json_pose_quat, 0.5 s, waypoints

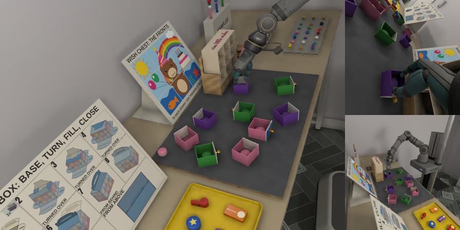R 552 11 50, 14 -10 -98, 59 81 0, 20, tips 13 17 104, 13 62 106, 6 37 60. Base. Camera 311 948 677, 41 -68 -61, -91 -38 -19
{"arm": {"position": [0.552, 0.011, 0.050], "rotation": [0.084, 0.310, 0.947, -0.027], "gripper": 0.020, "thumb": [0.013, 0.017, 0.104], "index": [0.013, 0.062, 0.106], "middle": [0.006, 0.037, 0.060]}, "base": [0.000, 0.000, 0.000]}

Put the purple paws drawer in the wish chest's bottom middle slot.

{"arm": {"position": [0.549, 0.009, 0.080], "rotation": [0.075, 0.323, 0.943, -0.019], "gripper": 0.022, "thumb": [0.013, 0.015, 0.104], "index": [0.013, 0.063, 0.105], "middle": [0.006, 0.037, 0.061]}}
